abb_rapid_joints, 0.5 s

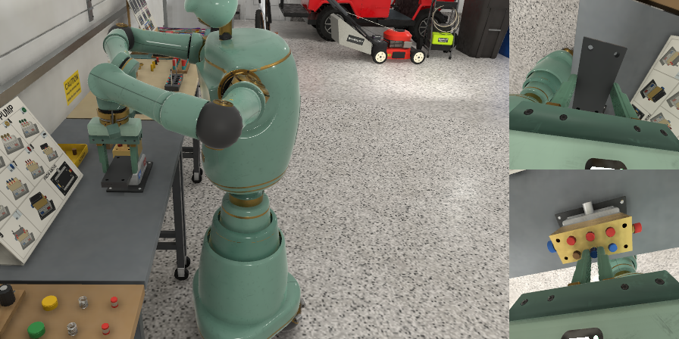R joints 107 11 -94 108 -114 102 78, 376 19 999, 0 1 -100, -21 -98 -1, 13. L joints 127 70 -107 122 -114 114 -88, 398 320 1053, 0 0 -100, 98 -21 0, 58. Torso joints 303. Base. Camera 331 1276 1567, -24 -84 -49, -97 25 4
T_ROB_R: MoveAbsJ [107.5,10.7,-94.0,108.5,-114.3,102.2,77.5], vmax, fine, tool0;
T_ROB_R: g_MoveTo 12.7;
T_ROB_L: MoveAbsJ [127.3,70.0,-107.2,122.2,-114.4,114.1,-88.5], vmax, fine, tool0;
T_ROB_L: g_MoveTo 57.9;
Set_torso [302.9];
Set_base [0.0,0.0,0.0];

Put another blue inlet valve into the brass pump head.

T_ROB_R: MoveAbsJ [106.8,10.6,-94.5,108.3,-114.8,101.7,77.7], vmax, fine, tool0;
T_ROB_R: g_MoveTo 7.5;
T_ROB_L: MoveAbsJ [127.4,70.0,-107.2,122.1,-114.4,114.2,-88.5], vmax, fine, tool0;
T_ROB_L: g_MoveTo 32.7;
Set_base [0.0,-0.1,0.0];
